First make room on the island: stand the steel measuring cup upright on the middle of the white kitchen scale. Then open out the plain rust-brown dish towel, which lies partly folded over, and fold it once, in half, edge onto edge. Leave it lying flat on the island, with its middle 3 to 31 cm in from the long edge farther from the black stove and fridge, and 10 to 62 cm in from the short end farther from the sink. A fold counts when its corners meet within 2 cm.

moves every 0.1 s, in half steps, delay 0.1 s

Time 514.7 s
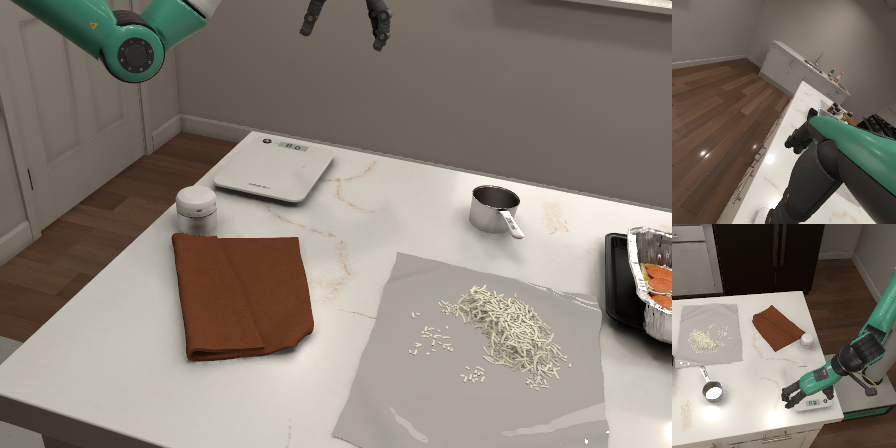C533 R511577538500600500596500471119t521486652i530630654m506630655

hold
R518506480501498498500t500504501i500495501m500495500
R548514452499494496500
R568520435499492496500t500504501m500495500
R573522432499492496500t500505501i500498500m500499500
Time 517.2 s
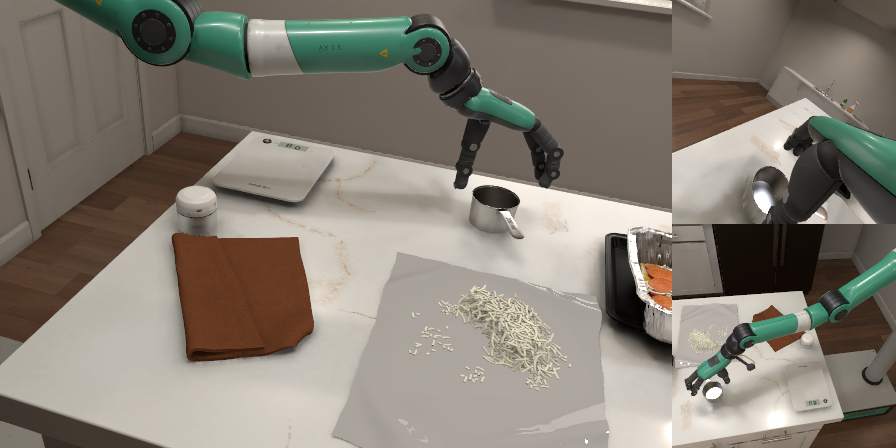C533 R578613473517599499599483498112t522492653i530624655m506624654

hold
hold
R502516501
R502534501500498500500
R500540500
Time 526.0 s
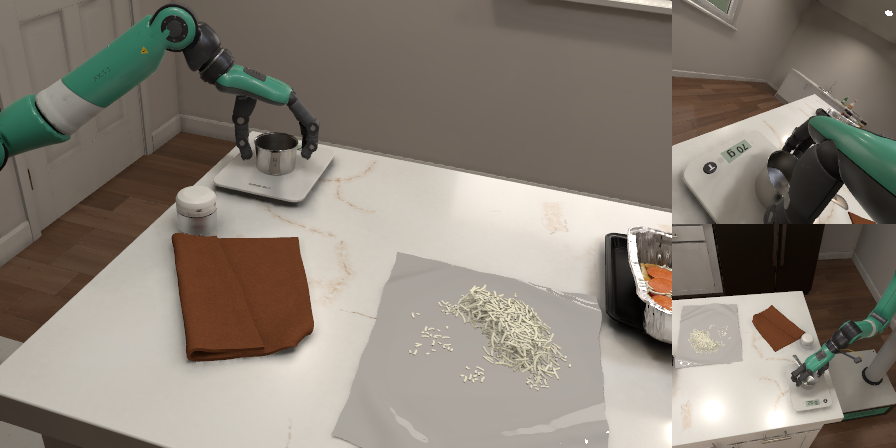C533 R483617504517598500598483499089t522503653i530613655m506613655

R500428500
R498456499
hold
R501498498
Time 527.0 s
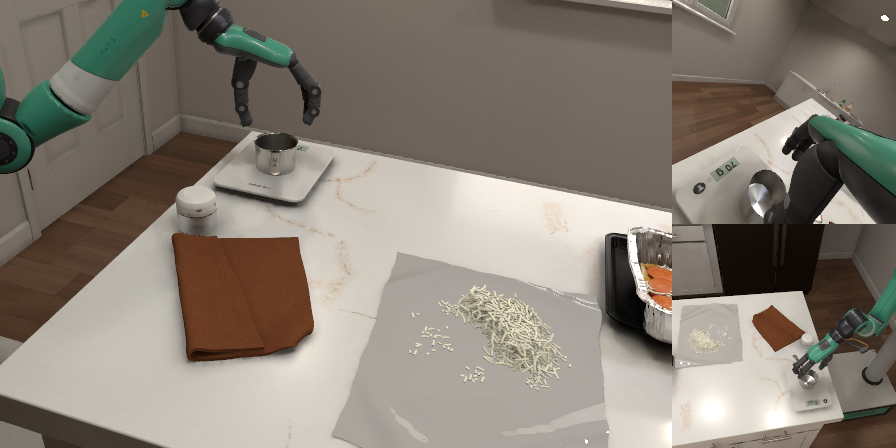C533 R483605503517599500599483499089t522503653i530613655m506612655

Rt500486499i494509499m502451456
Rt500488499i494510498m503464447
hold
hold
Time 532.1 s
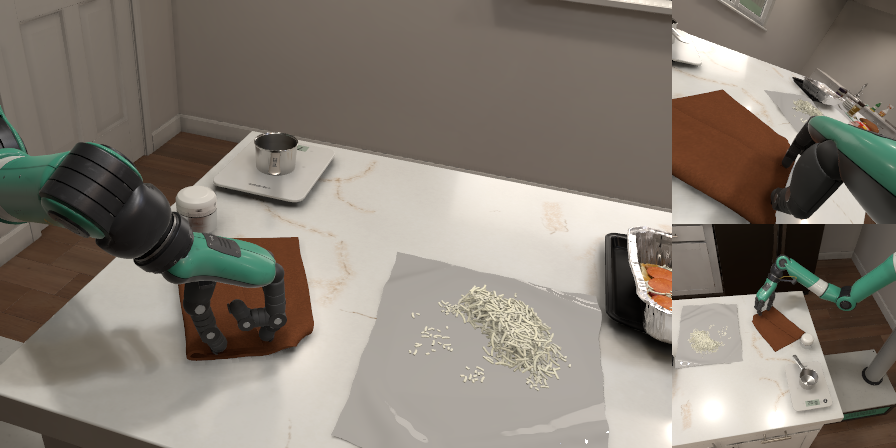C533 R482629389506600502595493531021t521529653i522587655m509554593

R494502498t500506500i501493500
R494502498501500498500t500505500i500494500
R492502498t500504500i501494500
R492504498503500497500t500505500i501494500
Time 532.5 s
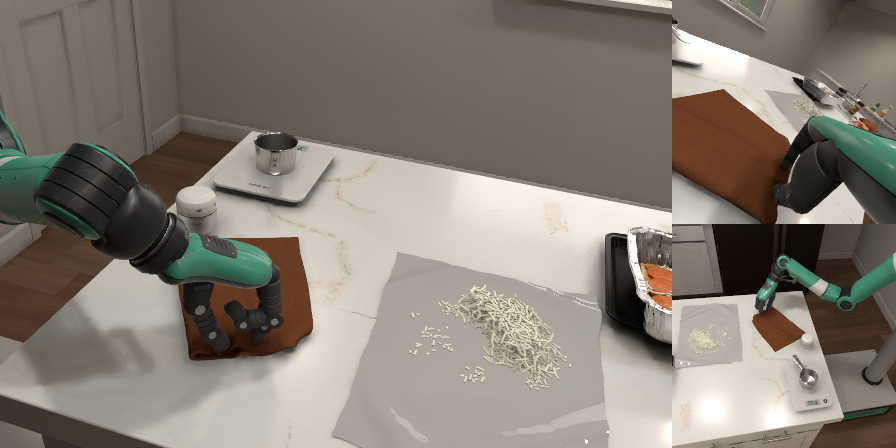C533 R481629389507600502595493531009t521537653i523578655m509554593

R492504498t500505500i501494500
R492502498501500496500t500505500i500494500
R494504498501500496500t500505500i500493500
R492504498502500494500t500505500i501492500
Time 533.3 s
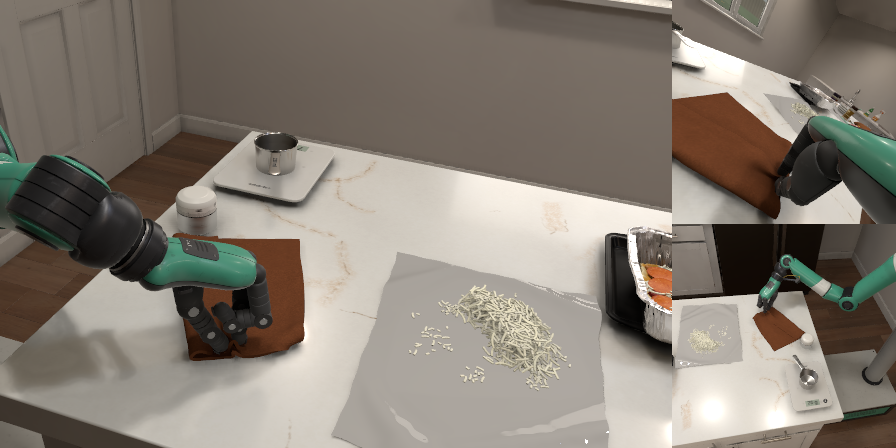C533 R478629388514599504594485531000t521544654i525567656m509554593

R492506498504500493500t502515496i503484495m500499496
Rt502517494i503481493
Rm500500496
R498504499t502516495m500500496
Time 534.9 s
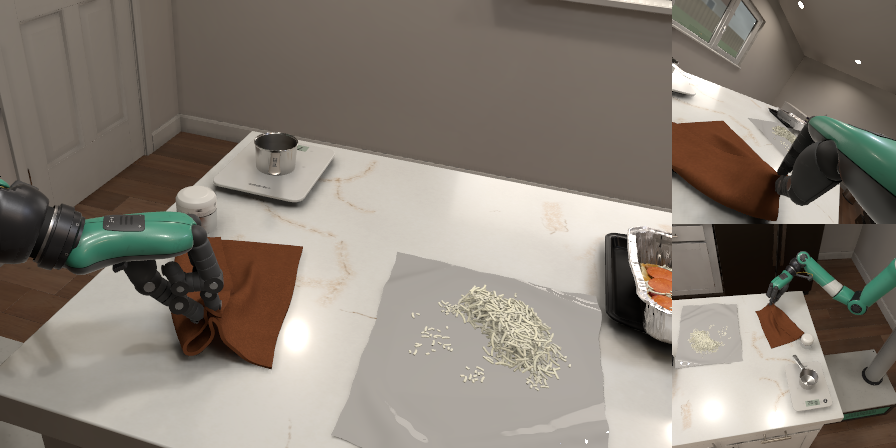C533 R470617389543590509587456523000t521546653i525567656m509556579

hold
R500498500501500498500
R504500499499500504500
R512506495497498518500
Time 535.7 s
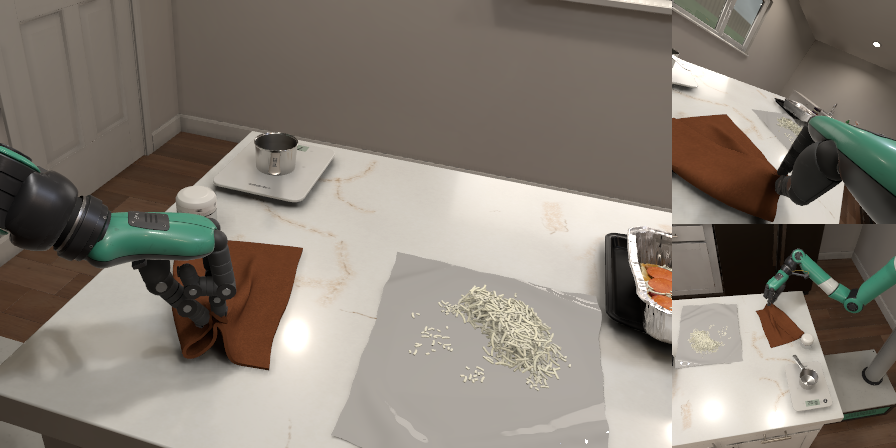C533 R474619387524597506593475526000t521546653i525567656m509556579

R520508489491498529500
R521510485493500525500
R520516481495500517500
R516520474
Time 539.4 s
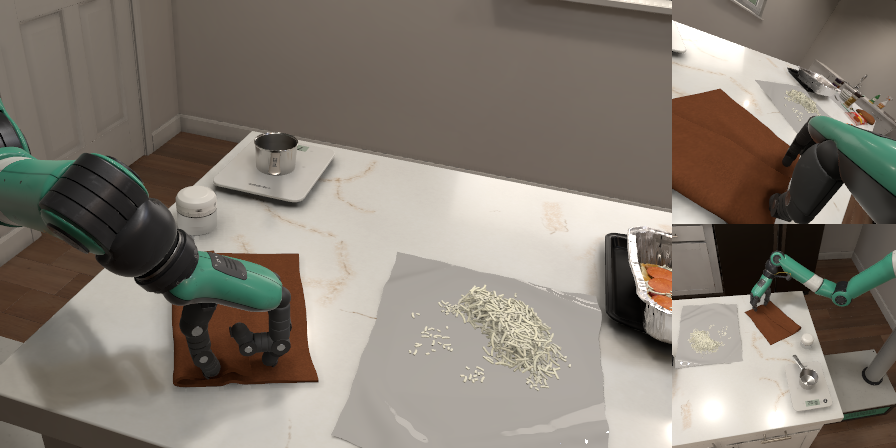C533 R484630379502600500596498527030t521522653i522590655m509554593

R506502502t500504500
R504502501500500500500t500504500
R504502501t500504500
hold
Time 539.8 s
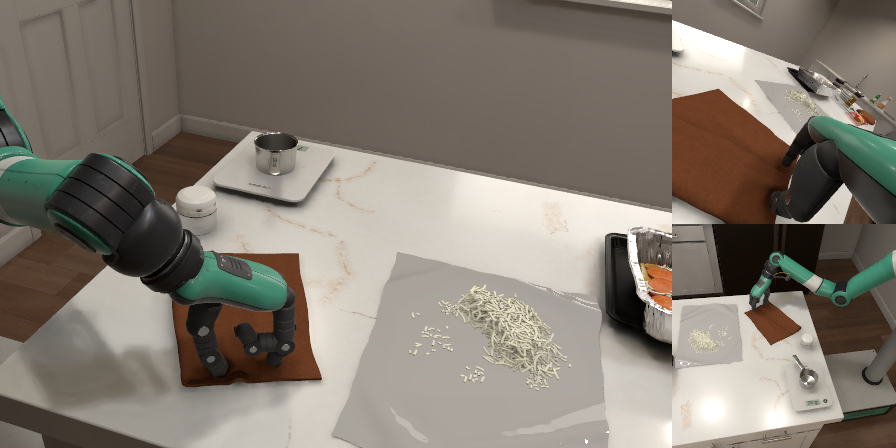C533 R485630379502600500596498527025t521526653i522590655m509554593

hold
Rt500502500
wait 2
R498498499502500492500
R496498499505500485500
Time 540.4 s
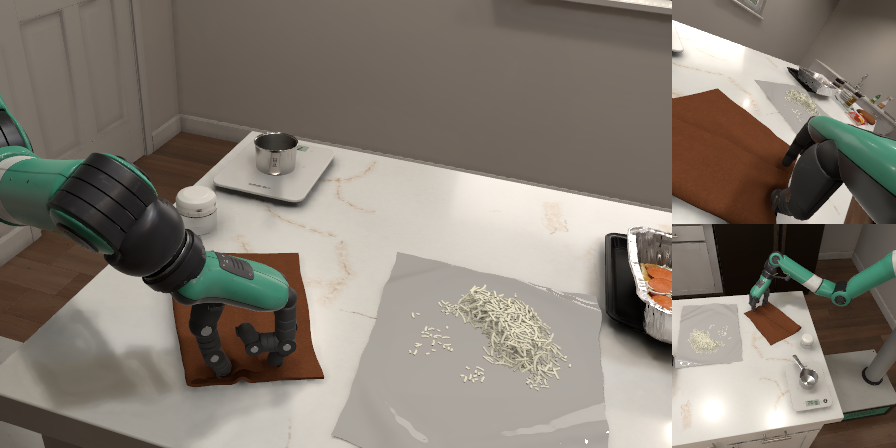C533 R485630379504600501596496527024t521528653i522590655m509554593

R496500499504500487500
hold
Rt501500501
hold
Rt500503500i500497500
R498504501t500506500i501494500
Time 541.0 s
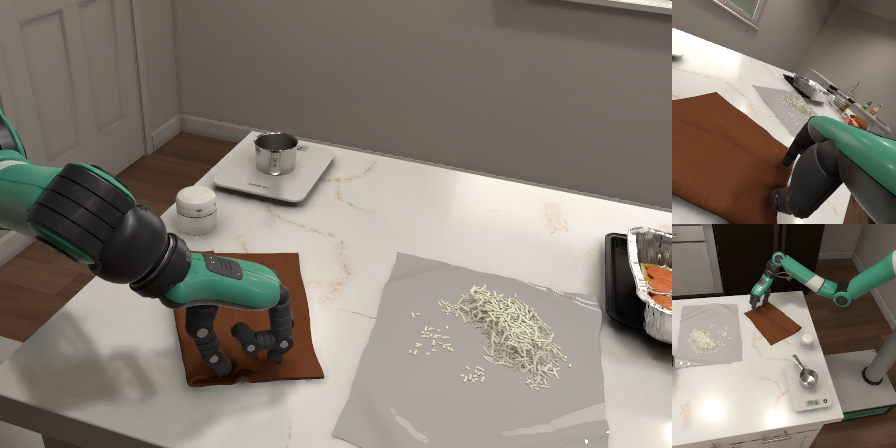C533 R485629379509600502596490527023t521528654i522589655m509554593

R494504500501500498500t500507500
R494502498501500496500i500494500
R494502498t500505500i500495500
R494504498501500496500t500506500i500494500
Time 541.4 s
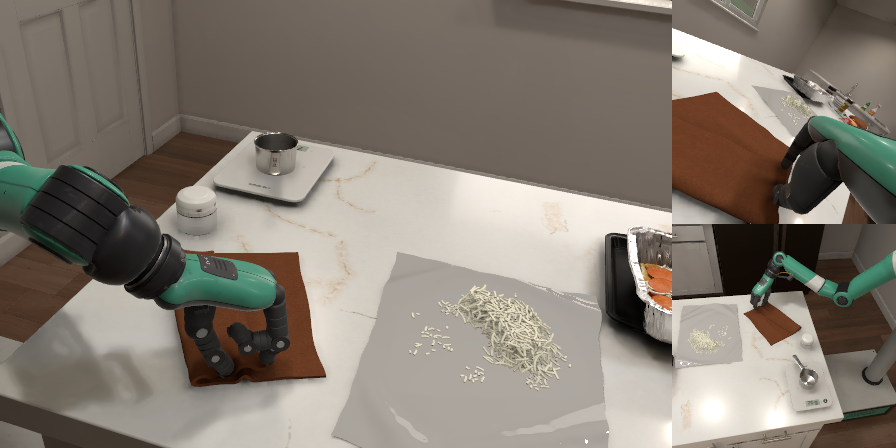C533 R484629379511599503596489527011t521536654i523581655m509554593

R492504498t500506500i501494500
R492504498503500497500t500506500i501494500
R494504498504500495500t500506500i501494500
R494504498502500494500t500506500i500494500
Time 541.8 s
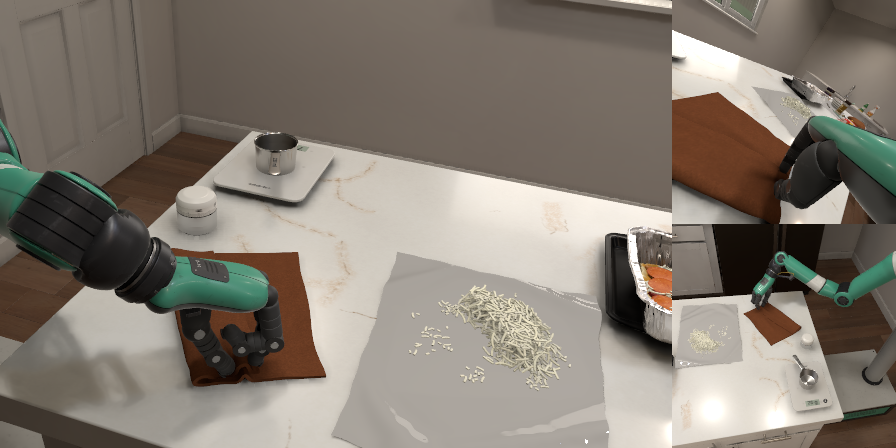C533 R482629379513599504595486527001t521542654i524575655m509554593

R492504498502500494500t500506500i500494500
R492504498502500492500t500507499i501492499
R492504498502500492500t501507499i501496499
R492504498502500494500t501505498i501493498m500500499
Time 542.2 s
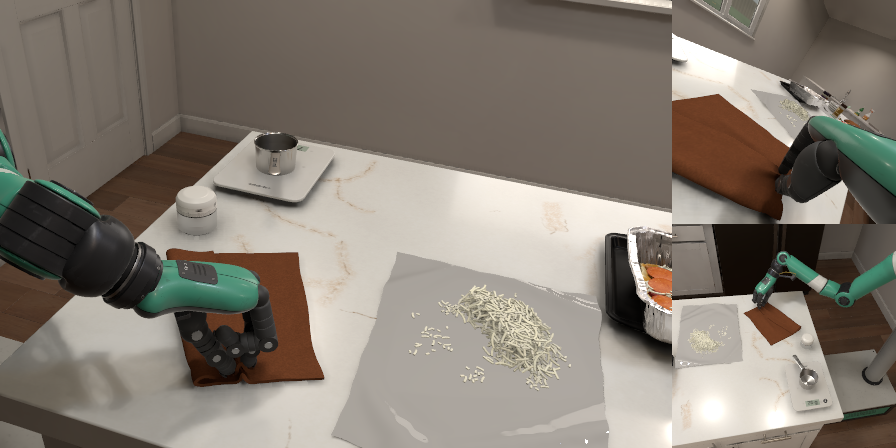C533 R481629378519598505594481527000t521548654i524573656m509554593

R492504498501500496500t501509497i502487496m500500497
R494504498t502513495i503481494m500499496
R494504498t502515495i503482494m500500496
Rm500500496
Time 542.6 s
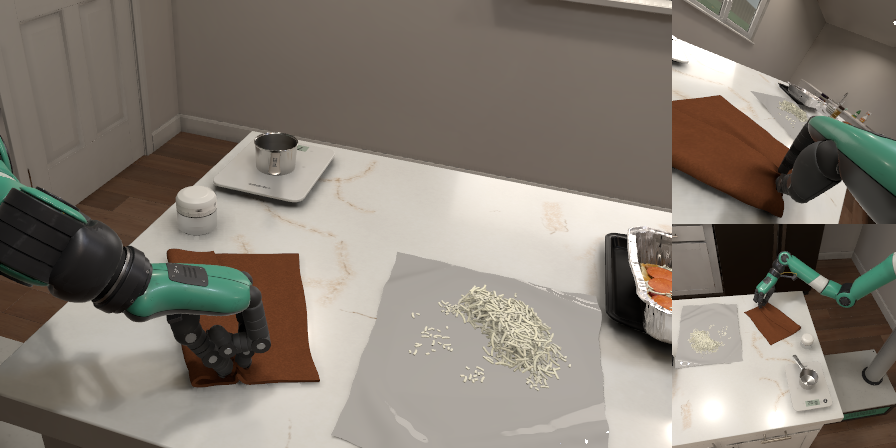C533 R480629378520598506594479527000t521548653i524571656m509554589

Rm500500496
Rm500500496
R498504499m500500496
Rm500500496
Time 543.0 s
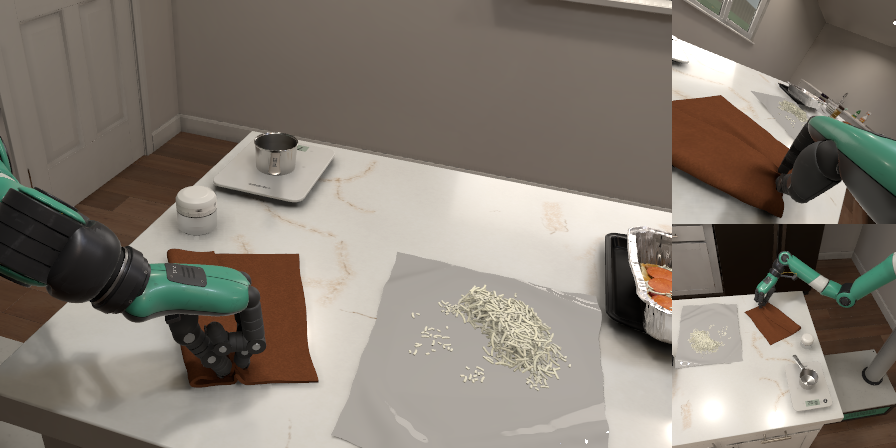C533 R480629378520598506594479527000t521549653i524571656m509554584

Rm500500496
Rm500501497
Rm500501498
Rm500502498
R500500500m500501499
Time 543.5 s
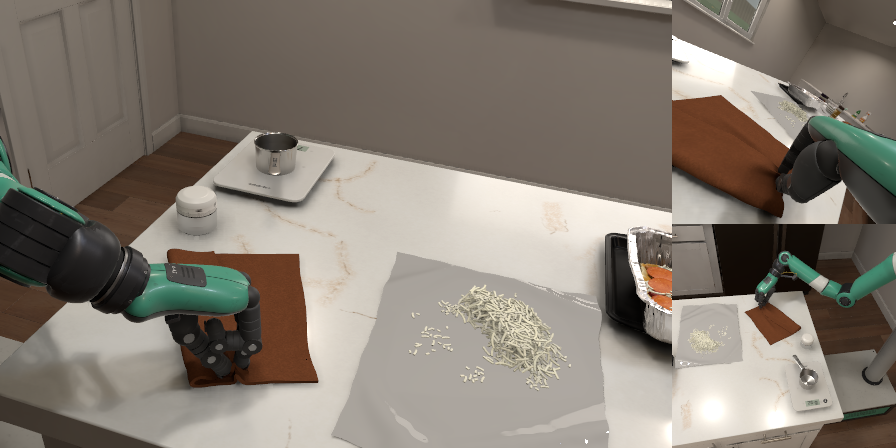C533 R480629378520598506594479527000t521549653i524571656m509555579

R496492501501500498500
R489482501502500492500
R485472502503502490500
R485466502501502490500
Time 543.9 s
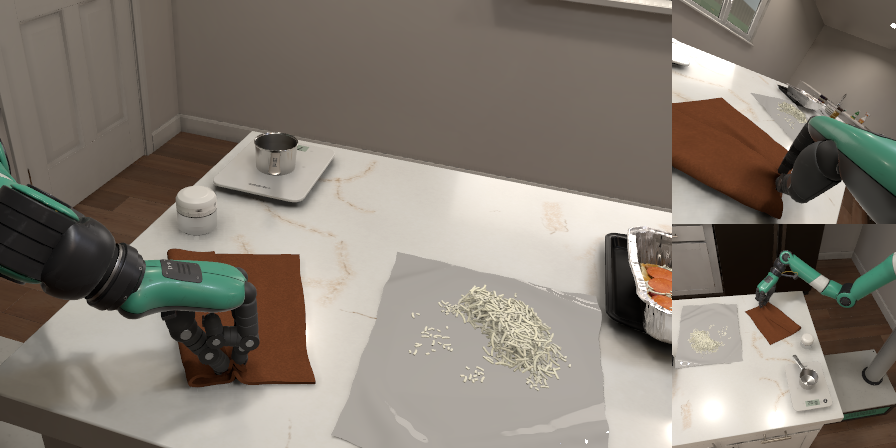C533 R478627378523597506593476526000t521548653i524571656m509556579

R491474502
R496488499501500498500
hold
hold
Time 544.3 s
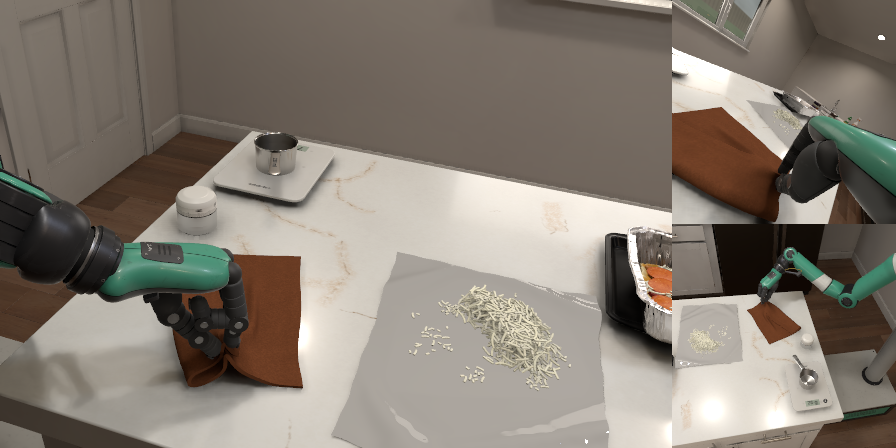C533 R477622378527596506593472526000t521548653i524571656m509556579

R508510500498500514500
R516520501494498527500
R520524502490498533500
R518522501491498531500
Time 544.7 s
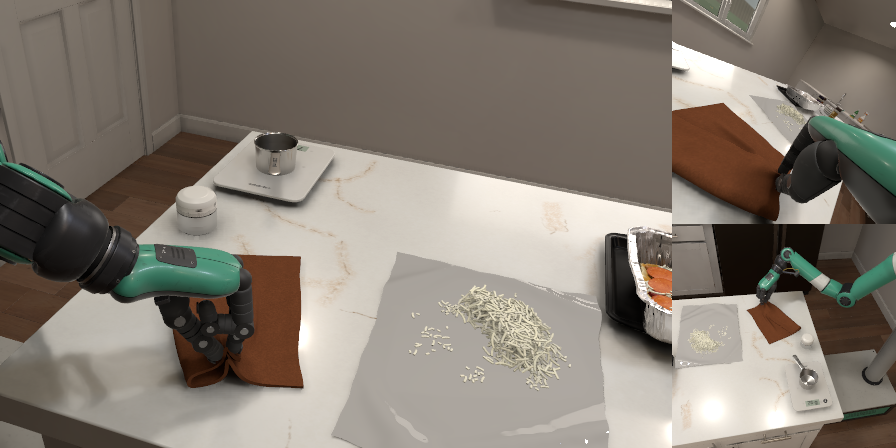C533 R478626378514599504595485527000t521548653i524570656m509556579

R510512501494498519500
R504502499
R500500500
hold
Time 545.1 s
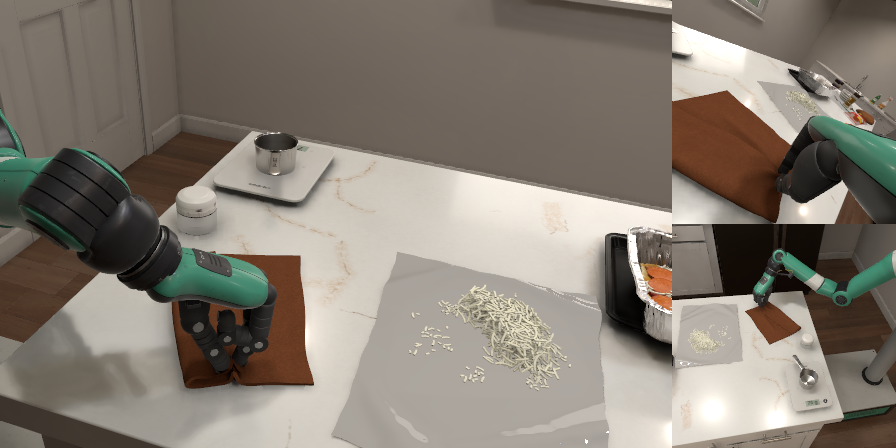C533 R480628378502600501596498528000t521548653i524570656m509556579

hold
R500502500
R500508500
R500510500
R500510500
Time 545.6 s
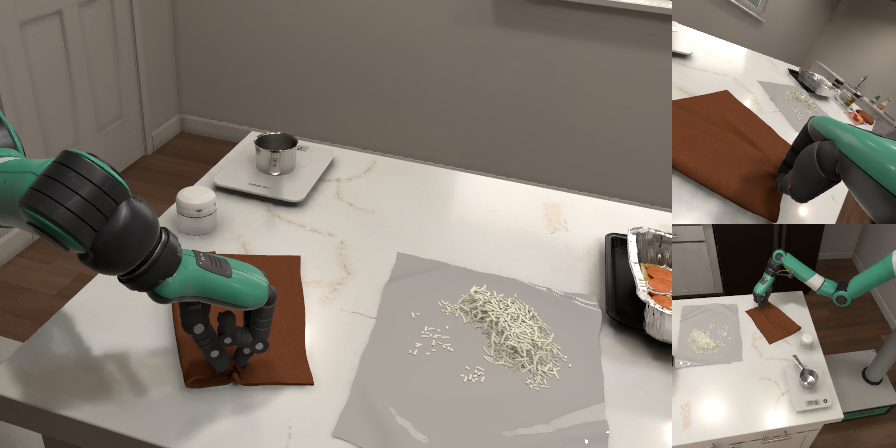C533 R480629378502600501596497528000t521548653i524570656m509556579

R500512500
R498514499
R500498500
hold
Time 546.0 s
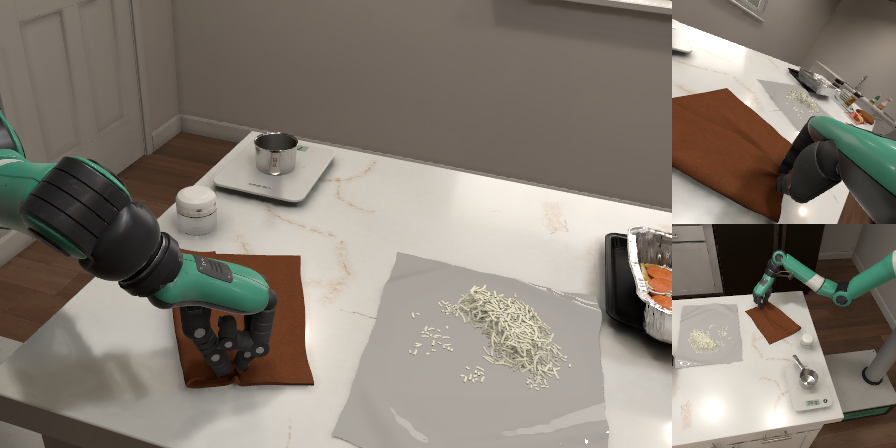C533 R480629378503600501596497528000t521548653i524570656m509556579

hold
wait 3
Rt502514495i503484494
R501502502t501503498i501495497m500498503
R503502503t500488500i498511500m500499505
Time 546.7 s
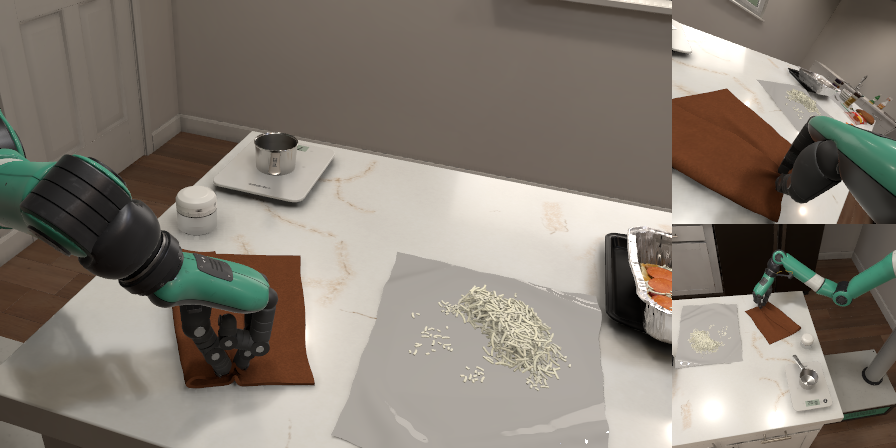C533 R480630378502600501596497528000t521547653i524571655m509555580

R506502502t500479500i497519500m500499512
R506500502t501479500i498519499
R506500502t500483500i498514499
R508500502t500489500i499506500m500500503
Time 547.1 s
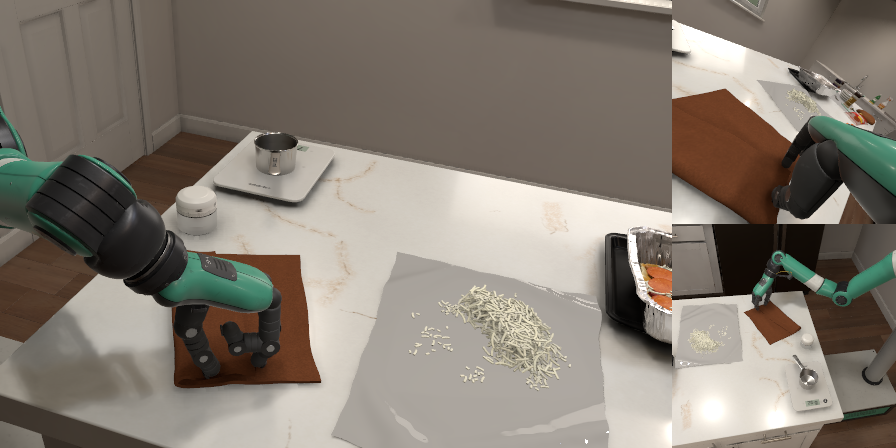C533 R481630379502600501596498528028t521525653i522592654m509554591

R508500502t500493500i500500501
R506500502i500497500
R506502502t501499500
R506504502t501501500
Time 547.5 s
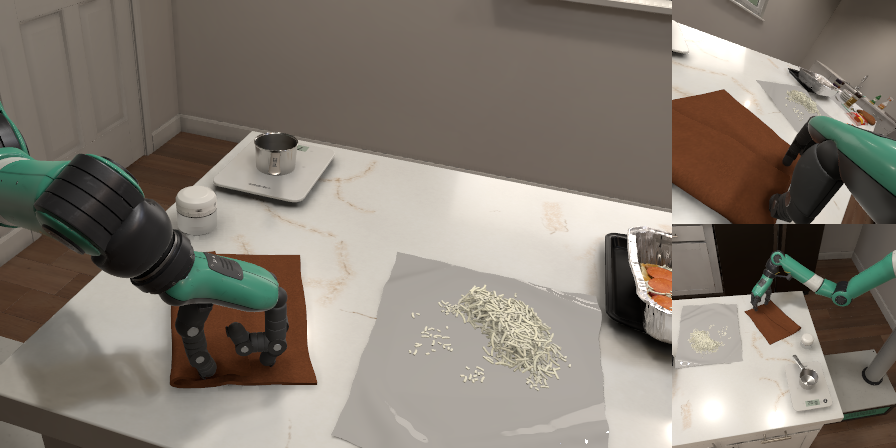C533 R483630379502600501596498528031t521520653i522590655m509554593

R506502502t501503500i500499500
R506502502t500505500
R506502502t500505500
R506502502t500505500
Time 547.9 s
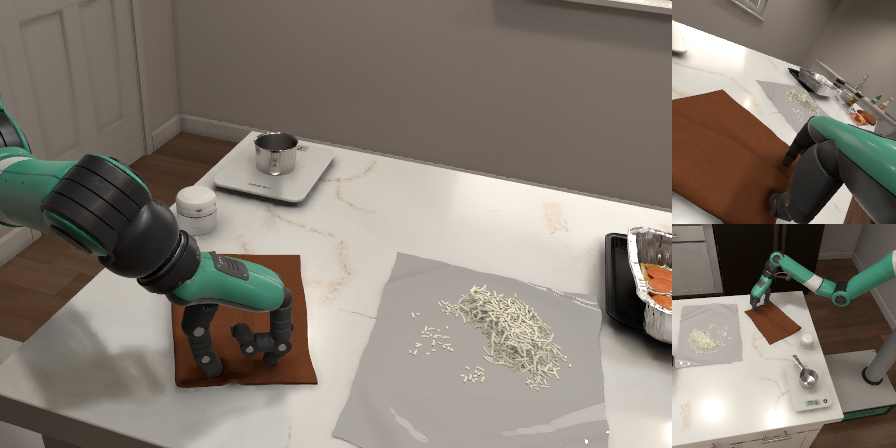C533 R484630379502600500596498528028t521523653i522589655m509554593

Rt500505501
R502502501
R502504501t500504500
hold
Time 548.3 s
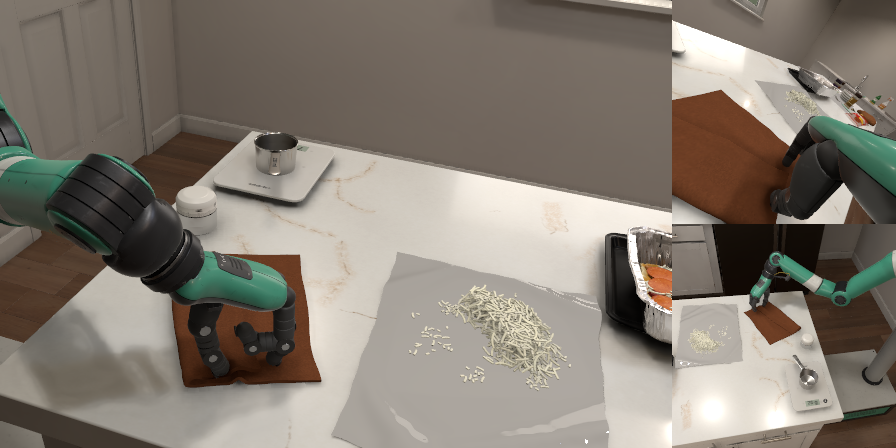C533 R485630380502600500596498528024t521527654i522589655m509554593

hold
Rt500501500
hold
R499502502503494497500
R497502503504486493500
R497502503502486494500t501500500
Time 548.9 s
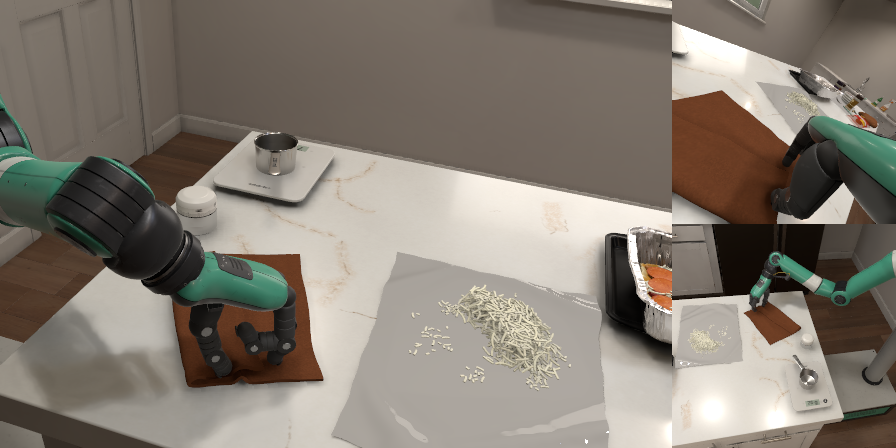C533 R485630380504600502594495533023t521528653i522589655m509554593

R498502501501494496500
Rt500499500
hold
Rt500501500
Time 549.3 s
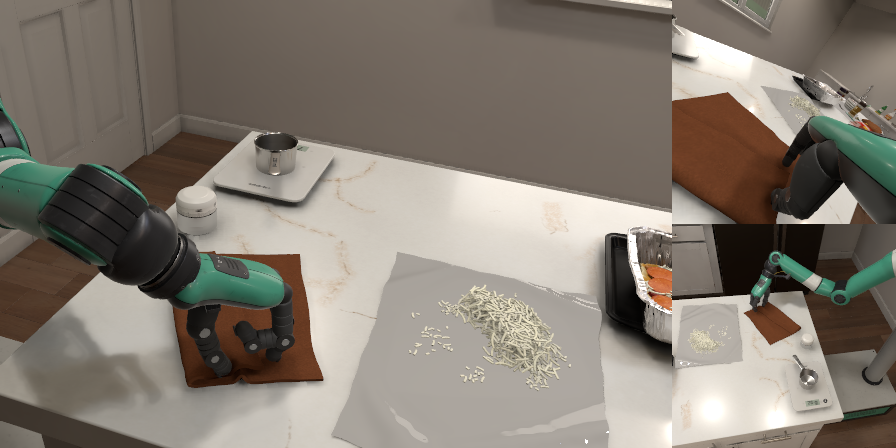C533 R485630380506600502593494535023t521528653i522589655m509554593

R498504499t500505500i500495500
R496502499
R494502498501500498500t500505500i501495500
R492504498501498496500t500504500i501495500
R492502498t500502500i500497500
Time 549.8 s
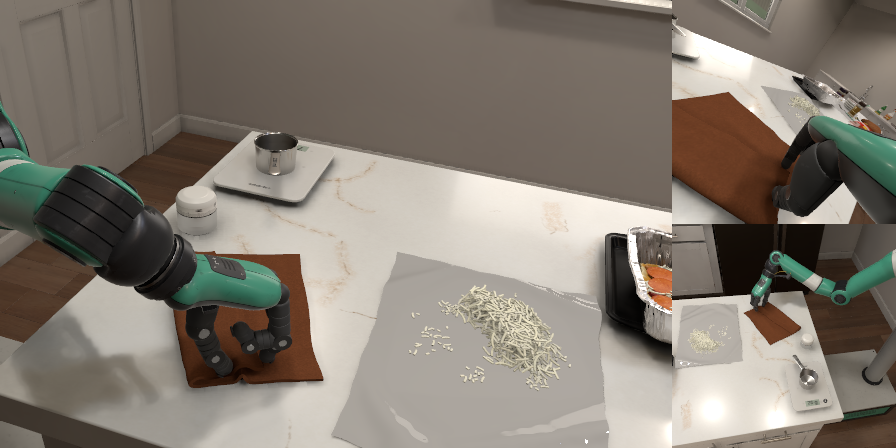C533 R483630380507600503593493536014t521534653i523583655m509554593

R492502498503500497500t501507498i501492498m500500497
R494504498t501512497i502487497m500499496
Rt501512497i502488497m500500496
Rm500500496
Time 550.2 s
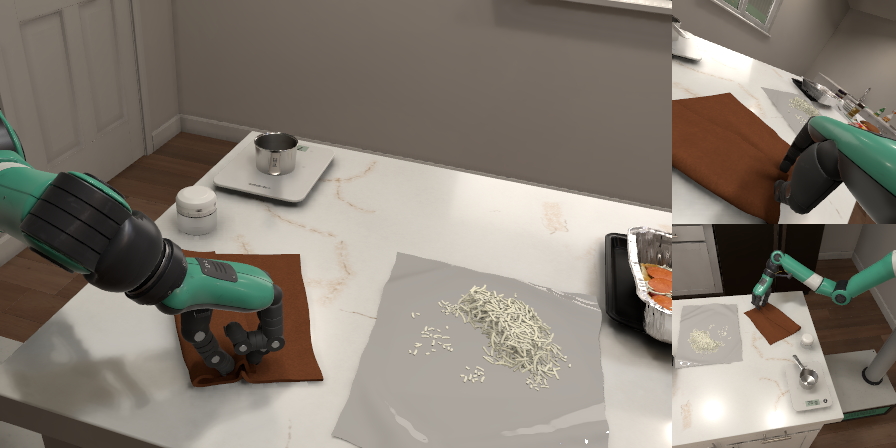C533 R483630379508600504593491536000t522542651i524573653m509553589

Rm500500496
Rt500503500i500498500m500500496
Rt500501500i500500501m500500496
Rt500499501i500502501m500500496
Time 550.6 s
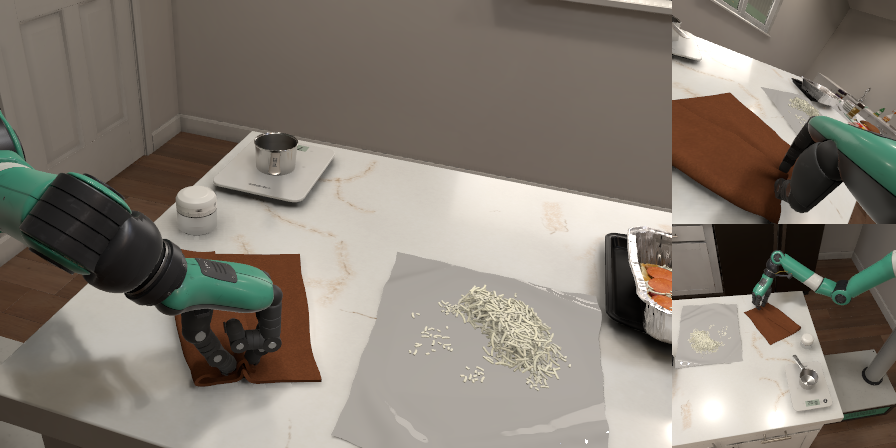C533 R482630379508600504593491535001t522543652i524574654m509554584

Rm500501498
Rm500501501
Rt499498501i499500500m500500503
R496500499501500498500t499497501i499501501m500500504
R490500497500500494500m500500504
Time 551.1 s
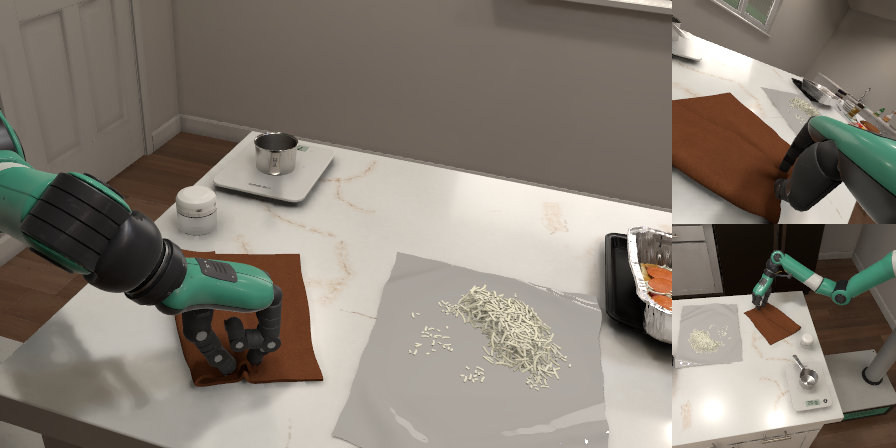C533 R482630379509600504593490535003t522542652i524577655m509554585

R487502496500500492500m500500504
R489502497502500492500t500499501i500499500m499500504
R491502495502500494500
Rm500500502
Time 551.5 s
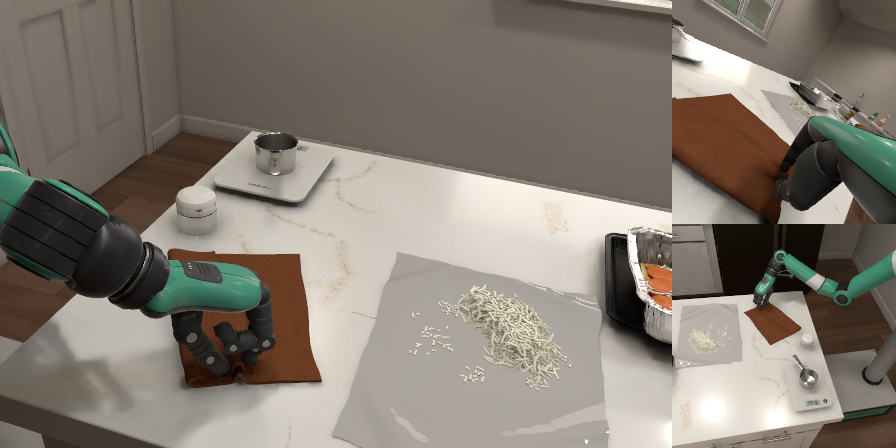C533 R480629378514599505592485535002t522543653i523577655m508554589

Rt500499500i500498499
Rm500500501
hold
Ri500499500m500500501
R498500499504500493500
R494498498508498479500
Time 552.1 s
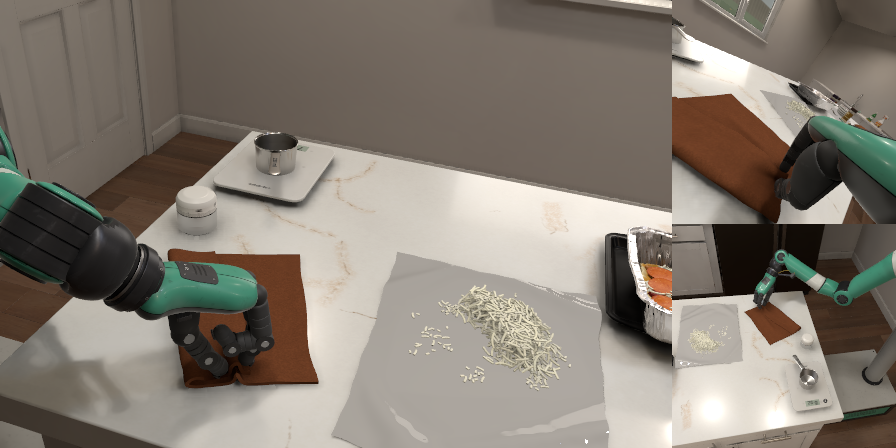C533 R480629378516599506592483535002t522543653i524576655m509554591

R492500498509498476500
hold
R499502502
hold
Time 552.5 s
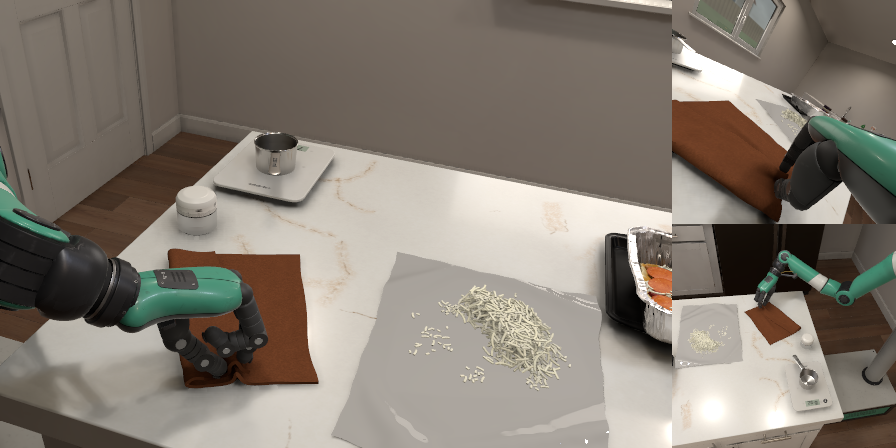C533 R480629378526596510589472535002t521542653i524575655m509554591

hold
R502502501497500510500
R506504502494500519500
R508504502491500522500
R506502502491500524500
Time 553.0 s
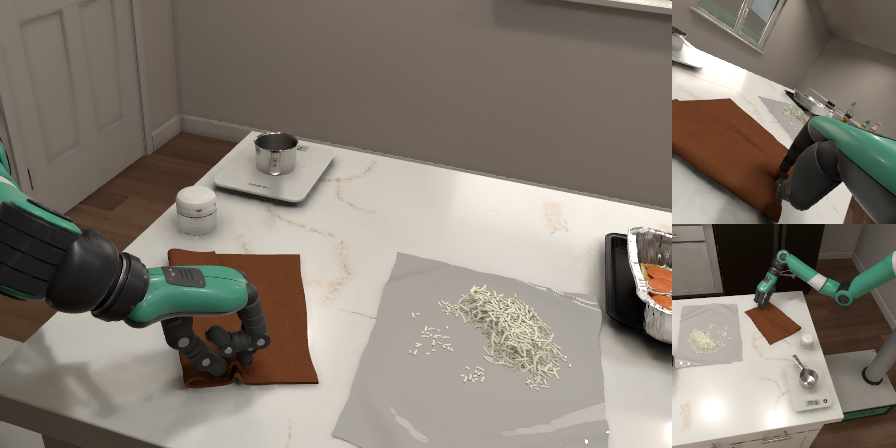C533 R480629378517598507592481536001t521543652i524575655m509554591

R505504504491500524500
R506504502491500522500
R504502501496500513500
hold
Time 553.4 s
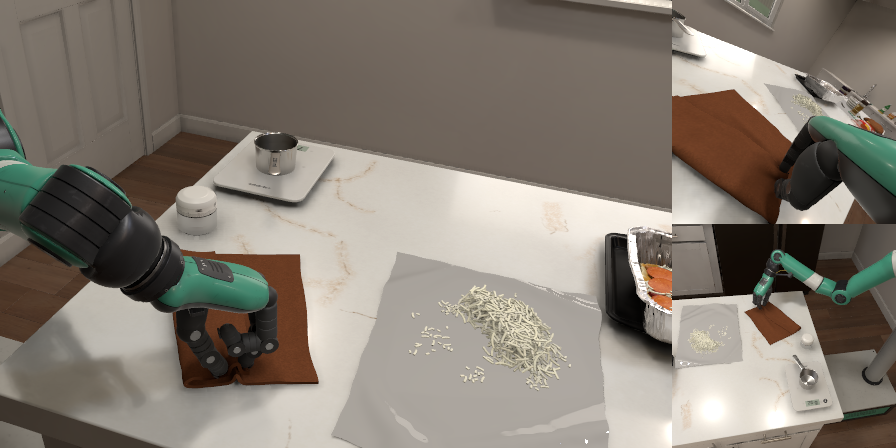C533 R480630379501600500593499536002t521543653i524575655m509554591

hold
hold
Rt500498500i500501500
R502500501t500492501i499506500m500500501
R504500501t500487501i499512500
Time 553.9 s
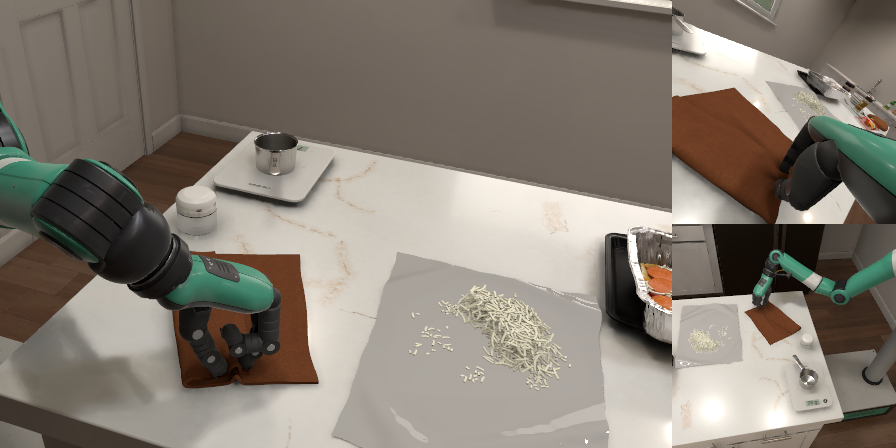C533 R480630379500600501593500536005t521540653i524577655m509554592

R506500502t500486500i498512500m500500501
R506502502t500488500i499510500m500500501
R505500504t500491500i499504500
R505500504i500501500
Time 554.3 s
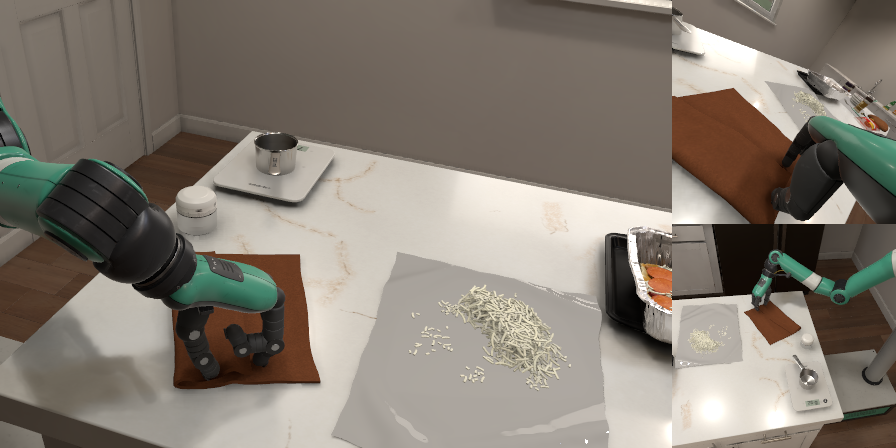C533 R482630379500600501593500536025t521527653i522590655m509554593

R504500501
R504502501500500500500
R502502501t501500500i500499500
R500502500t501506500i501495500m500500499
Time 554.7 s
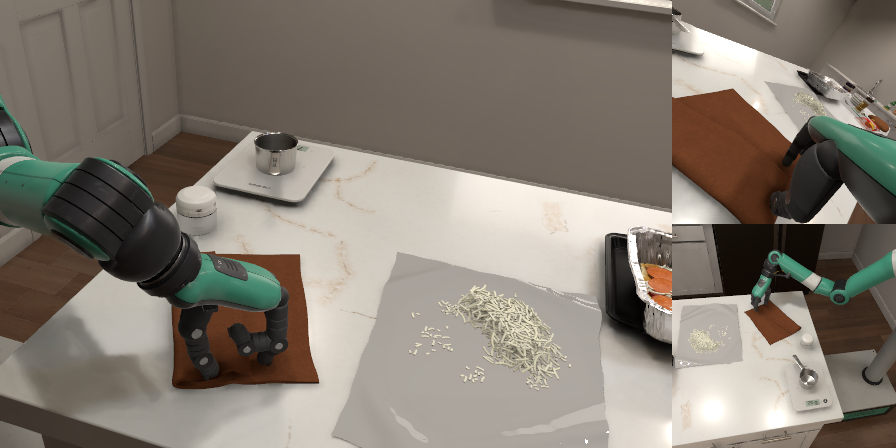C533 R482630379500600500593500536028t521523653i522589655m509554593

Rt501512499i501491499m500500496
Rt501515498i501488498
Rt501510498i501493498m500500496
Rt500503500i500498500m500500496
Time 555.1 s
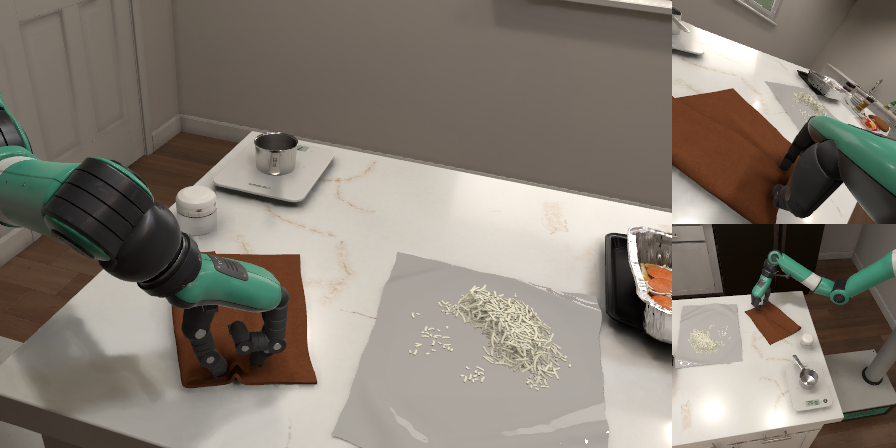C533 R482630379500600500593500536008t522537651i524578653m509554588

Ri500502501m500500496
Rt499497501i499503501m500500496
Rt499498501
Rm500501500
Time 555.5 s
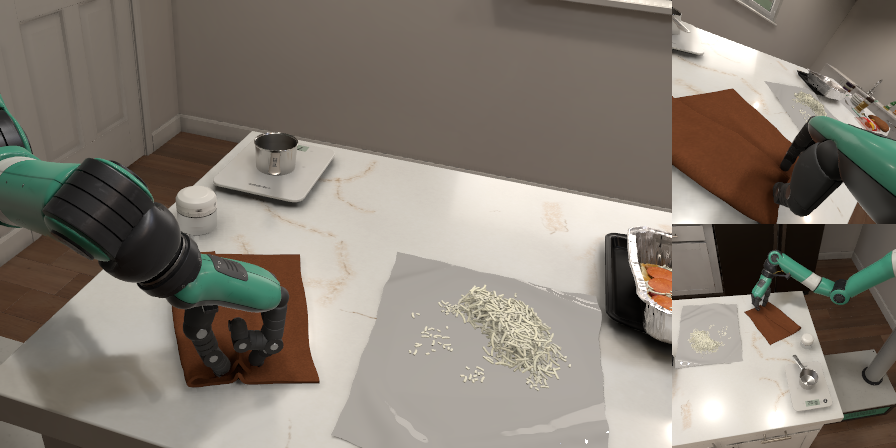C533 R482630379500600501593500536010t522537652i523580654m509554583

Rt500498501m500500503
R500498500t500497501i500501501
R502494501t499494501i499504501m500500503
R504492501499500502500t500491500i499508500m500500503
R506492502496500505500t500491500i499509500
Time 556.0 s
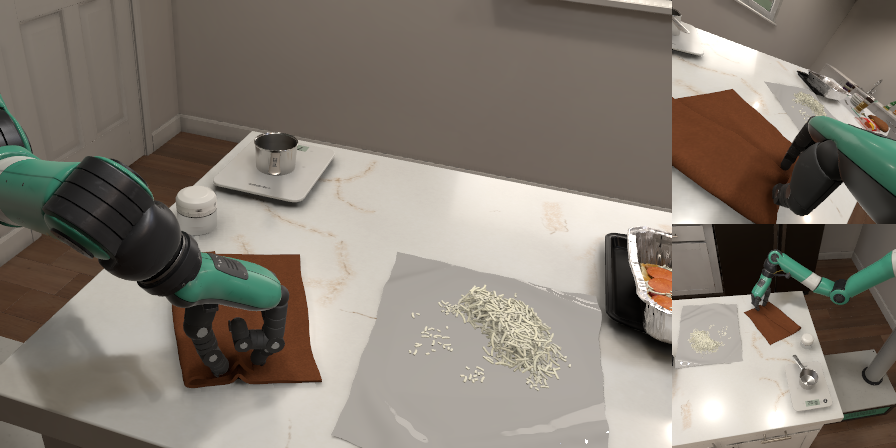C533 R482629379499600500593500536016t521533653i523584655m509554587

R510494503496500507500t500493500m500500503
R511496505495500509500t500497500m500500503
R511498505495500509500m499500504
R511498503496500507500
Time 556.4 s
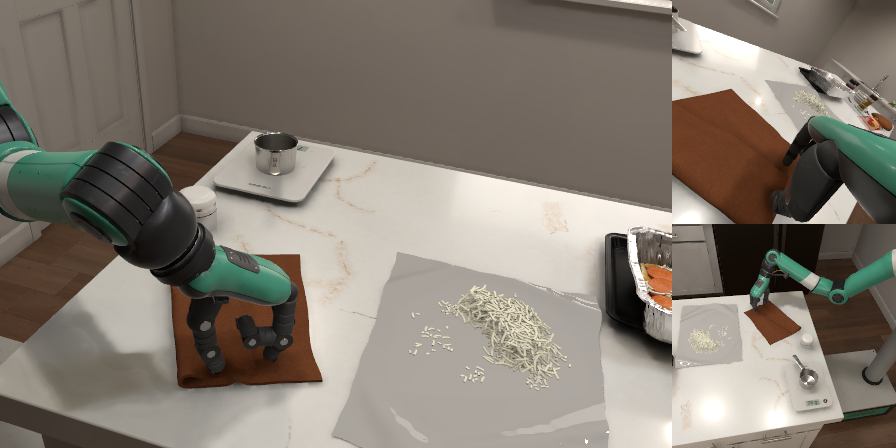C533 R484628380494600497593507536027t521525653i522591655m509554591

R508498502498500506500m500500501
R503498503
hold
hold
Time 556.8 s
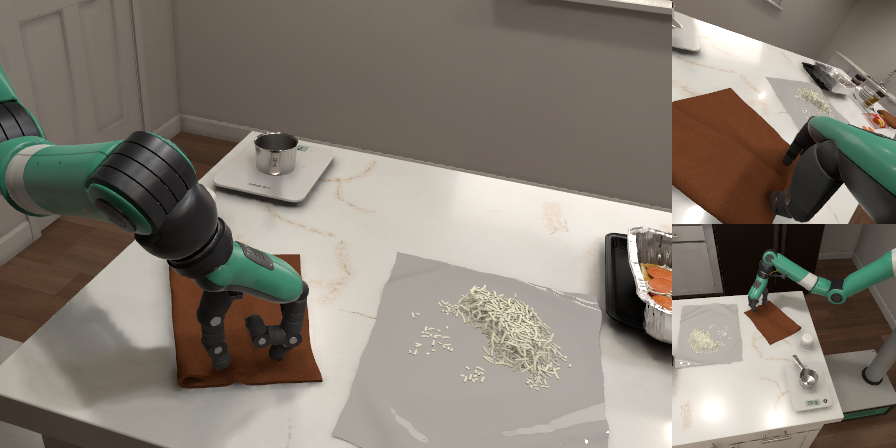C533 R485628381490599496593510536027t521525653i522591655m509554593

hold
R500504500
R500508500
R500512500
R500512500
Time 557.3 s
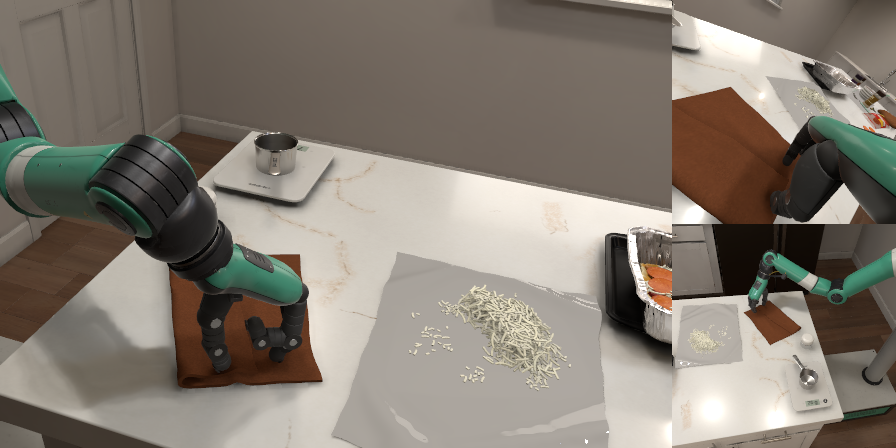C533 R485630381490599496593510536027t521525653i522591655m509554593

R500512500
R498514499
R498500499
R498498499
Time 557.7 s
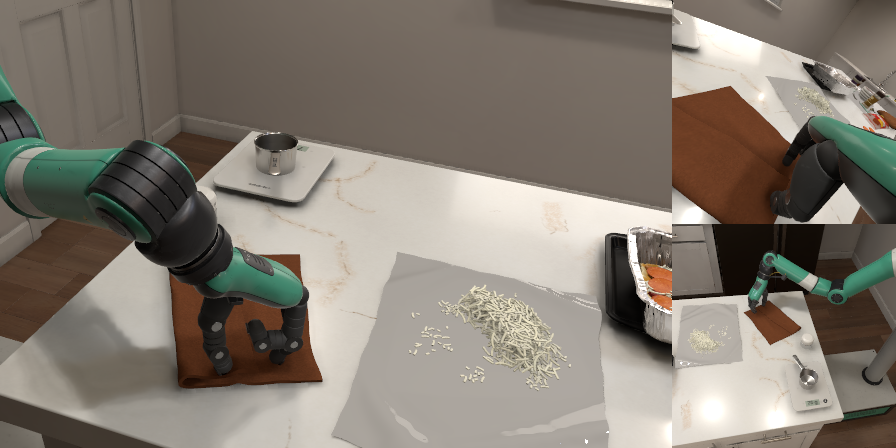C533 R486630381491600496593510536027t521525653i522591655m509554593

hold
Ri499500500
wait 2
R504502501
R508502502
